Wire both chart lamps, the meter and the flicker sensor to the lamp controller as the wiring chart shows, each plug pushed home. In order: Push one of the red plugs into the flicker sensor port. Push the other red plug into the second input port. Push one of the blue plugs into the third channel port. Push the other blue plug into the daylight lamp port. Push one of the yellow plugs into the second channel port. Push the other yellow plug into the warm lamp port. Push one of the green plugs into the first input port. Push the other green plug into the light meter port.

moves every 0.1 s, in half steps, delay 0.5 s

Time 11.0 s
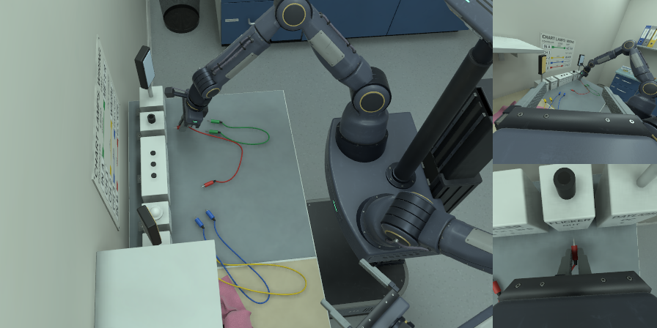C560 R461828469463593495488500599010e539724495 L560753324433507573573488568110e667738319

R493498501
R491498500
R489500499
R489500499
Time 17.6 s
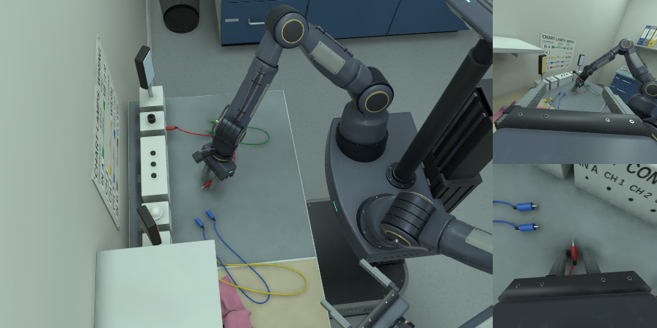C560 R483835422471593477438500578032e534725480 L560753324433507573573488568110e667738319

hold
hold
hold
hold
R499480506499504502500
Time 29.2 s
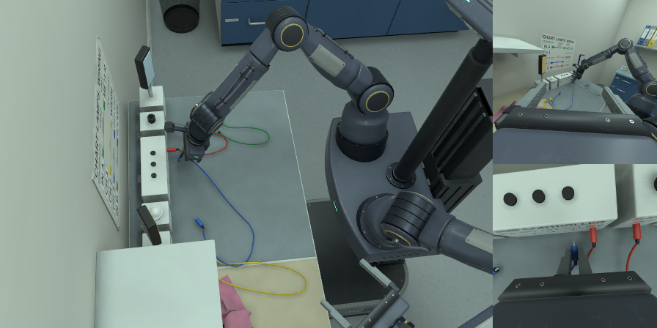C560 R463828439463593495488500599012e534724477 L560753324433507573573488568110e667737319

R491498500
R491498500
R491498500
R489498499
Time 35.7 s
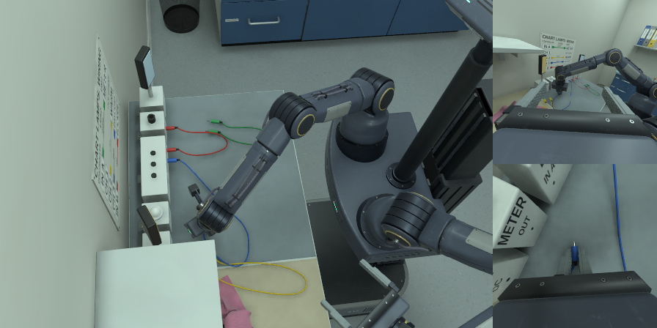C560 R478835390477593530579500562012e538744424 L560753324433507573573488568110e667737319

R497434530499484502500
R495434551500478500500
R491452580500474500500
R488480599500474500500
R487496611500474500500e496454587
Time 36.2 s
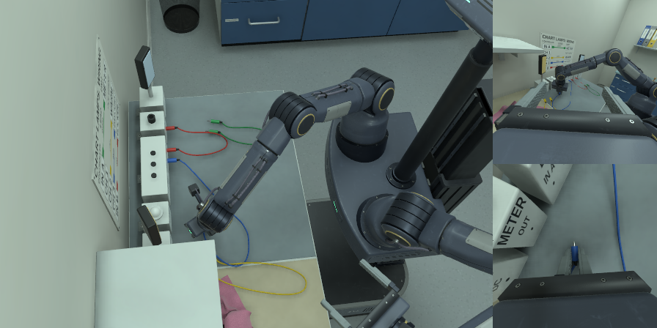C560 R478832391476593529577500564012e538740426 L560753324433507574573488568110e667737319

R487498614501474498500
R487498614499474497500
R488498612500474500500
R486500617500472500500
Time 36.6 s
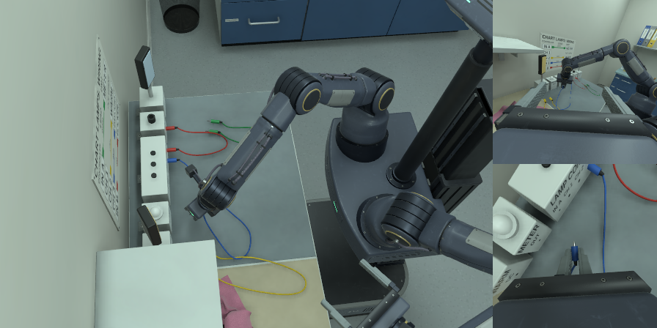C560 R476822403471593525566500575012e540726439 L560753324433507574573488568110e667737319

R487500614500472500500
R486500613500474500500
R486500613500474500500
R488500612500474500500
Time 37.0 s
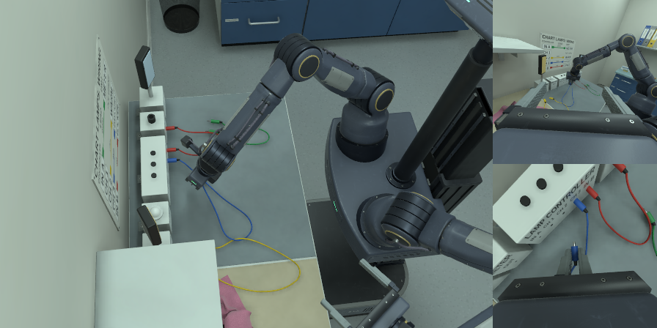C560 R473821426468593519550500586012e540719458 L560753324433507574573488568110e667737319

R489500615500472500500
R487500611500472500500
R485502615500474500500e517518599
R482502611499474502500e516526596
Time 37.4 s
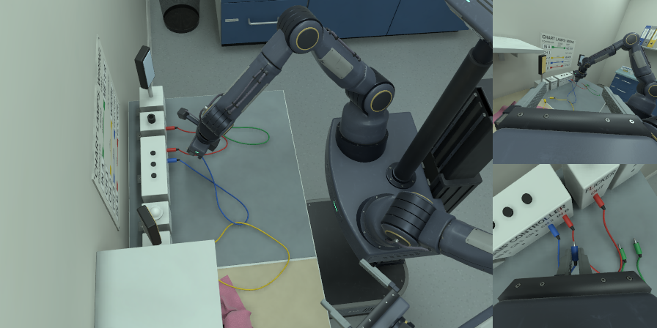C560 R470822449465593512532500595012e542716475 L560753324433507574573488568110e667738319

R480506601499472502500
R469514574500474500500
R459522549500478500500
R459524520500484500500
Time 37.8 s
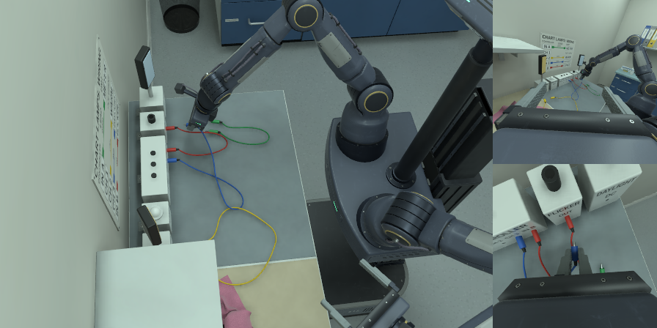C560 R467822473463593505513500599012e545718494 L560753324433507574573488568110e667738319

R468520507500488500500
R483510498
hold
hold
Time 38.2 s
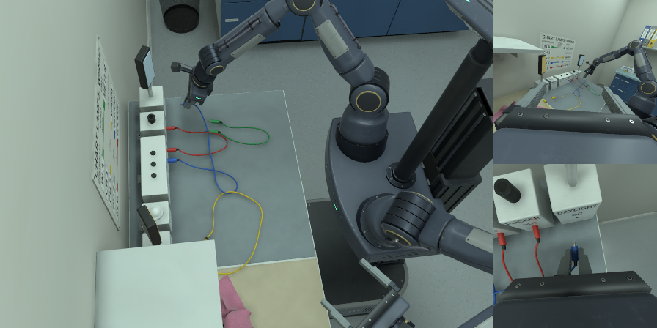C560 R462824491463593498495500600012e545726508 L560753324433507573573488568110e667738319

hold
hold
R502500501
R499500502
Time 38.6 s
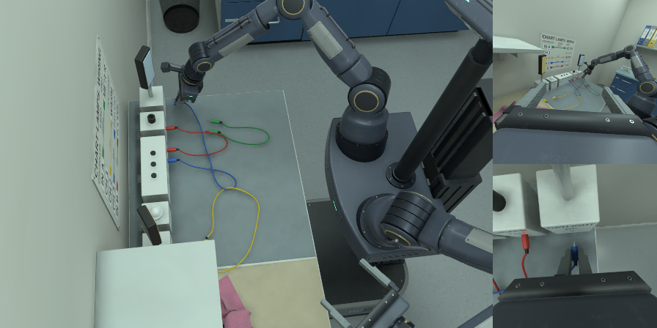C560 R456828492463593495488500599012e541731510 L560753324433507573573488568110e667738319

R489500499500498500500
R479498497
R479498497
R485498499
R491498500
R493498501
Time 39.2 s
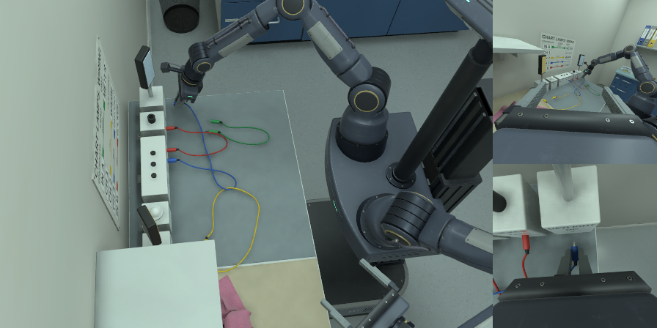C560 R455828492463593495487500599012e541731510 L560753324433507573573488568110e667738319

R491498500
R489500499
R485500499
R483500498
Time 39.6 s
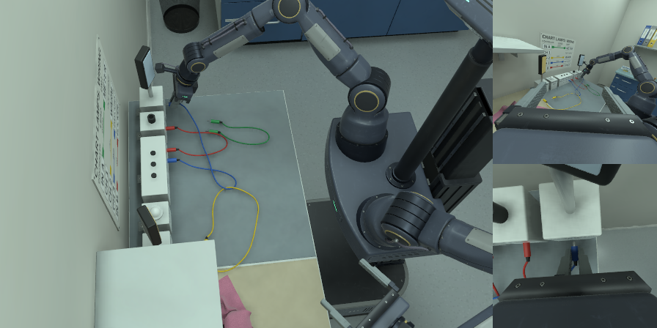C560 R451828492463593495487500599012e539734509 L560753324433507573572488568110e667738319

R480500499500500504500
R479500499
hold
hold
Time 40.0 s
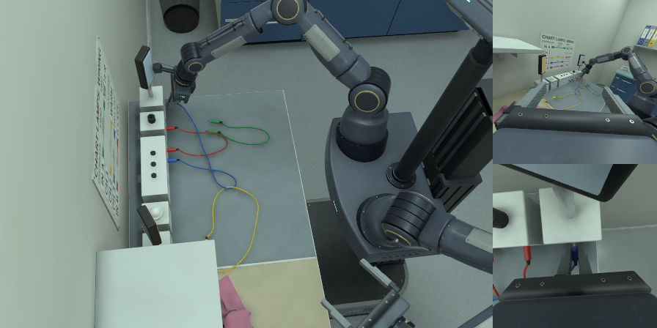C560 R450828492464593495487500599012e538735509 L560753324433507574573488568110e667738319

R496500500
R502500501
R504500502
hold
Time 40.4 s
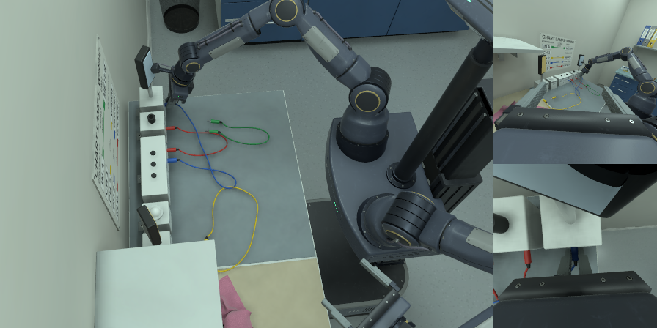C560 R449828491464593495487500599012e537736508 L560753324433507574573488568110e667738319

hold
hold
hold
hold
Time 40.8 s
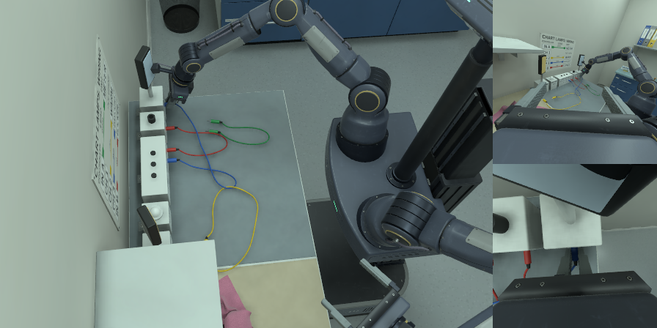C560 R449828491463593495487500599012e537735508 L560753324433507573572488568110e667738319

R504500502
hold
hold
R504500502501500498520
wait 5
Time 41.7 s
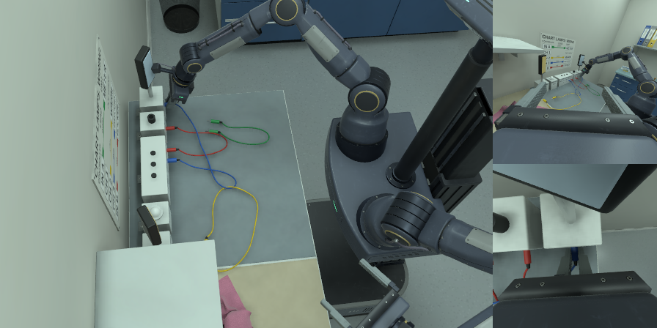C560 R449828491462592495487500599012e537735508 L560753324433507573572488568110e667738319

hold
hold
hold
hold
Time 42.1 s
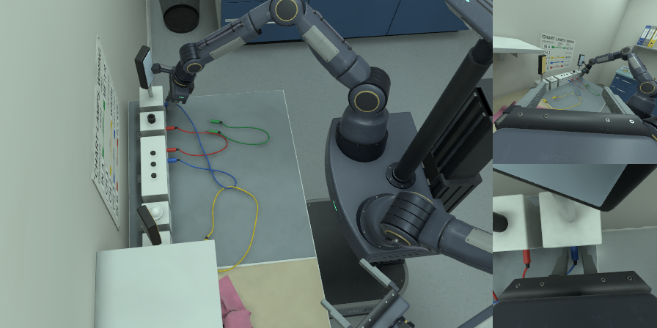C560 R449828492463593495487500599032e537735508 L560753324433507573573488568110e667738319

hold
R500498500
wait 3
R514478502
R526456501500498500500
R538438490500494500500
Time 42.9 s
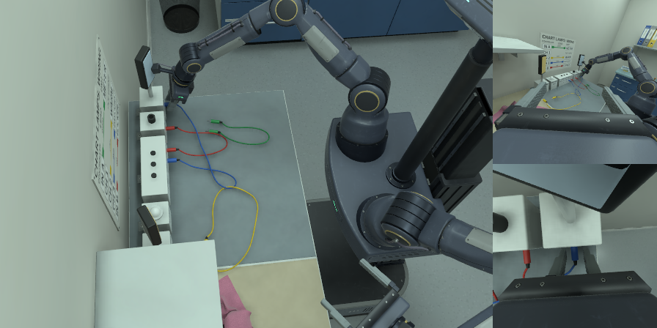C560 R449828492463593495487500599032e537735508 L560753324433507573573488568110e667738319

R546436469500490500500
R544454432500480500500
R538478398498472499500
R535496377498466499500e494492480
R533500376500466500500e489498477
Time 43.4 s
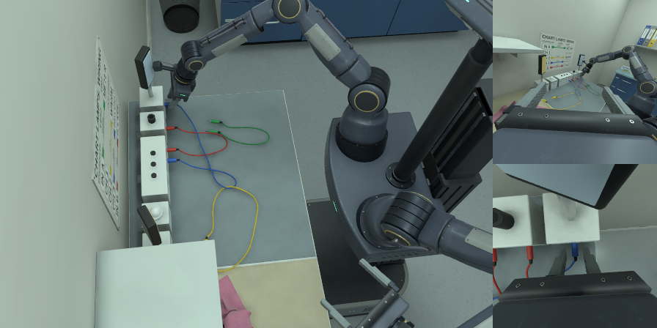C560 R453821491463593495485500599032e542729509 L560753324433507574573488568110e667738319

R534502379500466500500e483500472
R533502376500464500500
R532502378500464500500
R532502378498466499500
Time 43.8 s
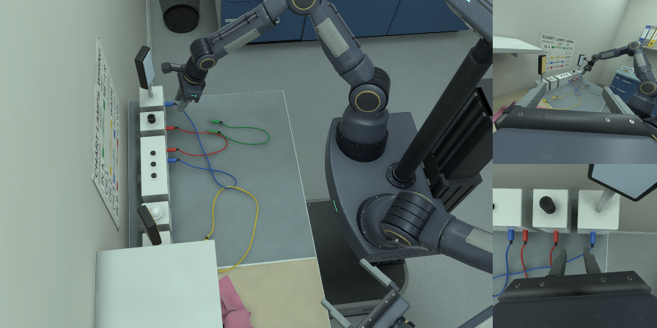C560 R461815472464593488468500595032e546723505 L560753324433507573573488568110e667738319

R533500376498466499500
R532500382500466500500
R533500376500464500500
R532500378500466500500e467524449
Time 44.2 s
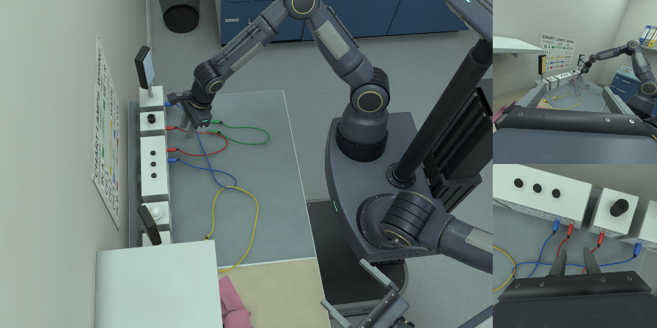C560 R467816447468593480445500584032e541723498 L560753324433507573572488568110e667738319

R532502378500466500500
R534502379497466501500
R533504385497466501500
R530506392500470500500
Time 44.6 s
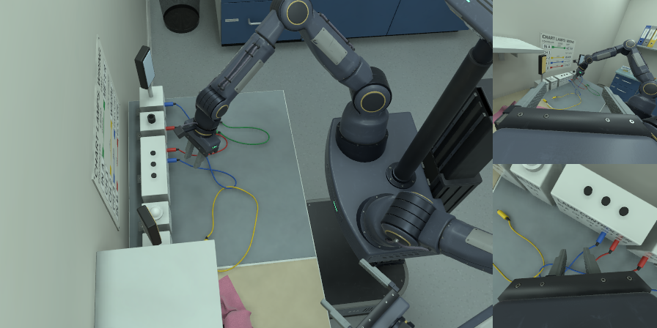C560 R473816424474593474428500570032e536726488 L560753324433507573572488568110e667738319

R525514412500476500500
R521522428497480501500
R515524454497488501500
R512520470500492500500
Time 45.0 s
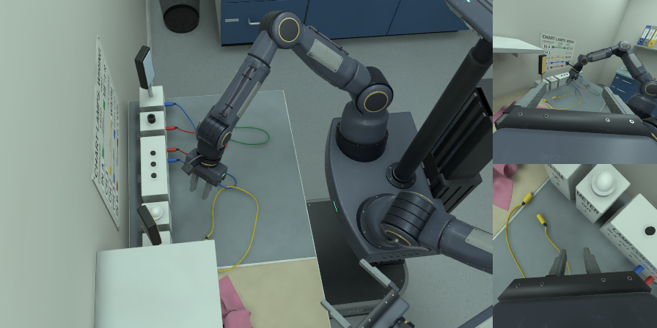C560 R479817398481593468413500550032e529731476 L560753324433507573572488568110e667737319

R506510487
hold
hold
hold
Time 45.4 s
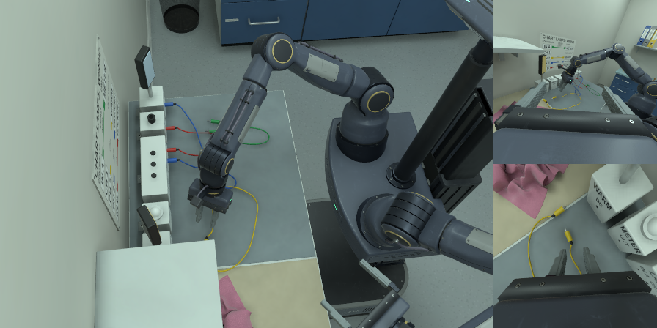C560 R484821380487593465406500534032e526738465 L560753324433507573573488568110e667737319

hold
hold
hold
R503498504
hold
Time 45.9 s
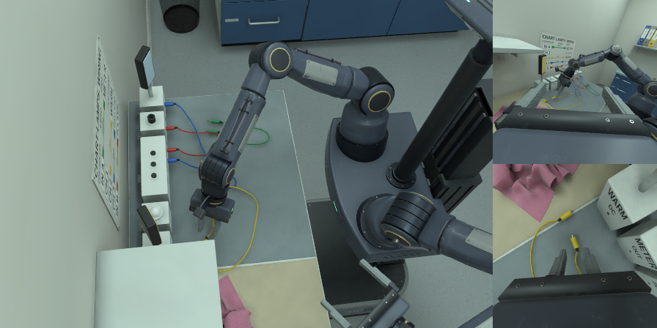C560 R485823378488593465406500533032e525739463 L560753324433507573573488568110e667737319

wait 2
R498512495500490500500
R496524489499478502500
R494536486498470499500
R493538483498466499500
R494538486500474500500
R499532488499484502500
R501522494
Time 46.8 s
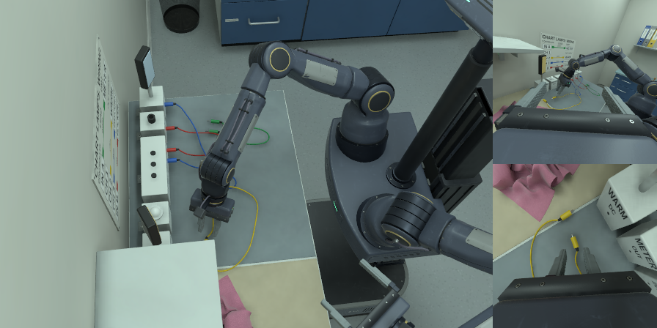C560 R485824377490593464404500528032e524742463 L560753324433507573573488568110e667737319

R501516498e495520497
R500508500
hold
hold
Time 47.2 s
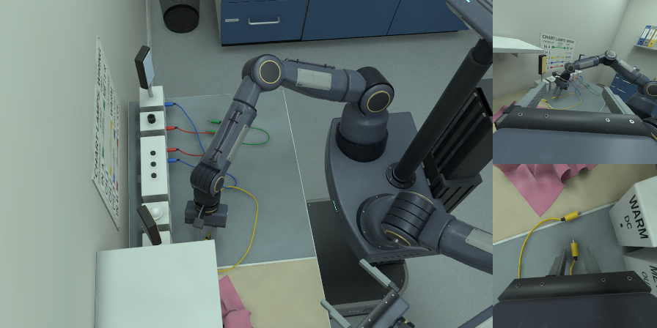C560 R483832374497593463400500509032e520752460 L560753324433507573572488568110e667737319

R501502503500500500468
hold
hold
hold
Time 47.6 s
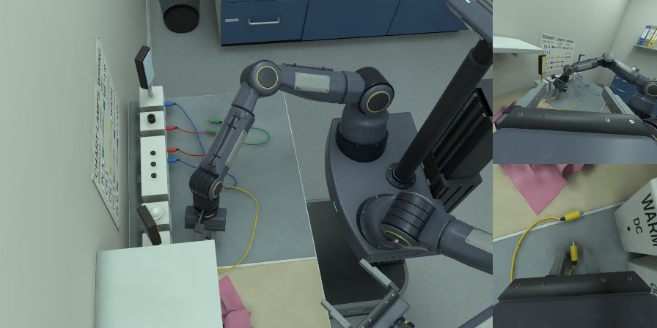C560 R483835373497593462400500507032e520754460 L560753324433507573573488568110e667738320

hold
hold
hold
hold
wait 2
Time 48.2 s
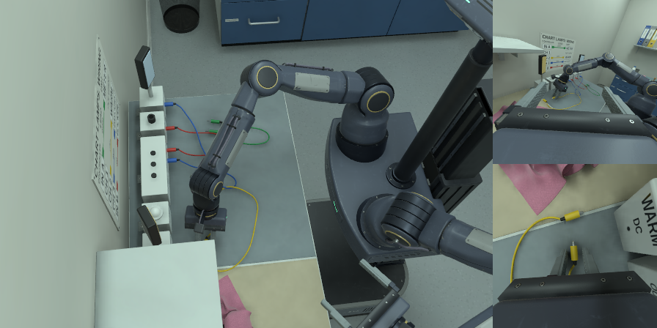C560 R483835373497593462400500507014e520754460 L560753324433507573573488568110e667738319

R504482506500504500500
R501460512500510500500
R498436523500518500500
R494432539500528500500
R489450564500542500500
R485478586500554500500
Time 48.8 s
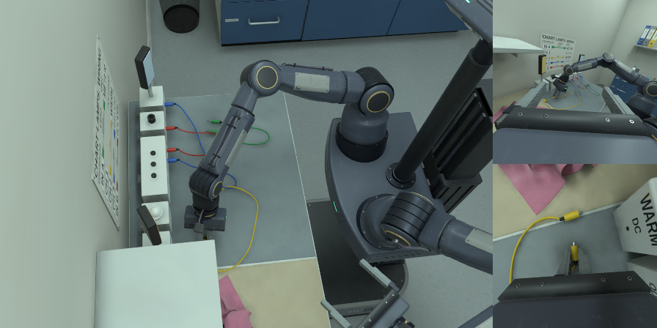C560 R483835373497593462400500507012e520753460 L560753324433507573573488568110e667738319

R483494600500562500500
R484498603501564498500
R484500603501564498500e533450529
R484500603500562500500
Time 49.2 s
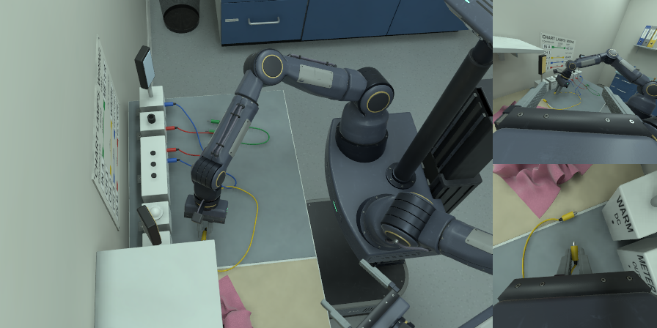C560 R482823379491593463403500523012e524741466 L560753324433507574573488568110e667738320

R482502602500562500500
R482500602500564500500
R480504592500560500500
R476508582502554501500
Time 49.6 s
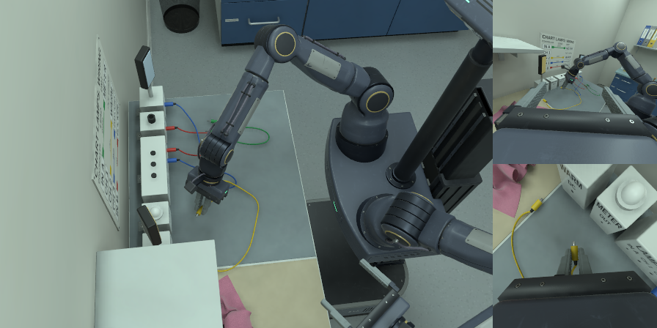C560 R478822402475593472426500567012e531729474 L560753324433507574573488568110e667738319

R467516555502542501500
R458522531500532500500
R462524515500522500500
R471518506500512500500
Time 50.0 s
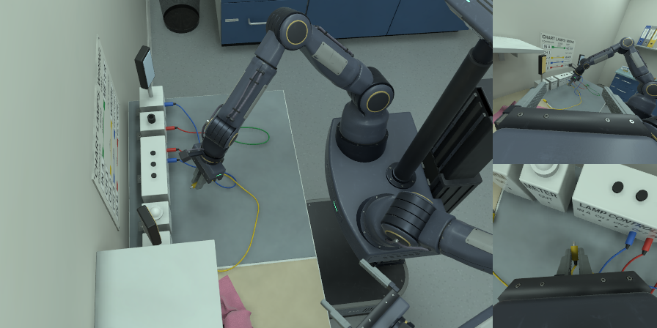C560 R474822420466593483457501590012e537721476 L560753324433507574573488568110e667738319

R487508500
hold
hold
hold
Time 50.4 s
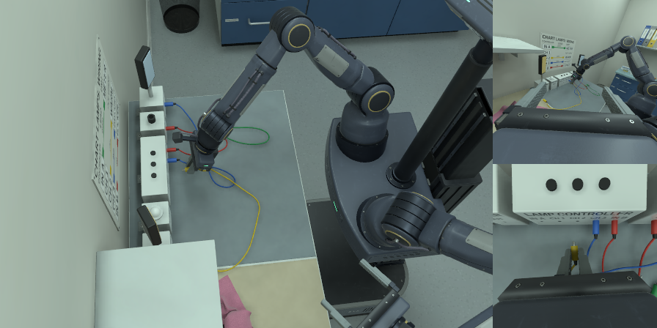C560 R467826430463593494485500599012e535723472 L560753324433507573572488568110e667738319

R489496499
R477496498501498498500
R477498498
R485500499
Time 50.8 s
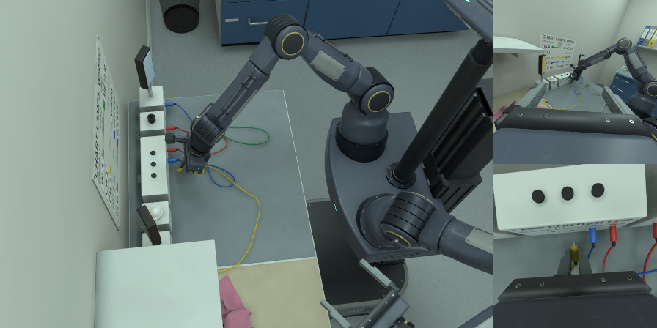C560 R464828430463593495488500599012e534725471 L560753324433507573573488568110e667738319

R491498500
R493498501
R491498500
R489498499
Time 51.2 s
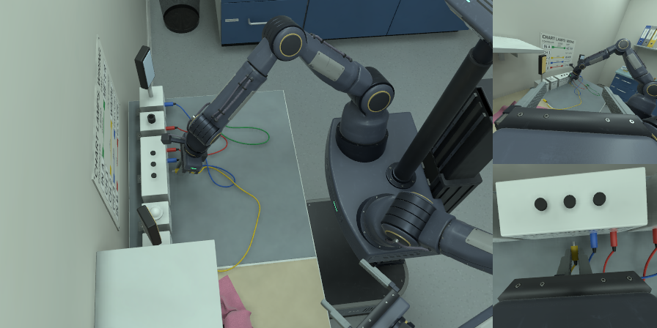C560 R460828429464593496487500599012e532727471 L560753324433507573572488568110e667738319

R487498498
R483498498
R481498498
R479498499
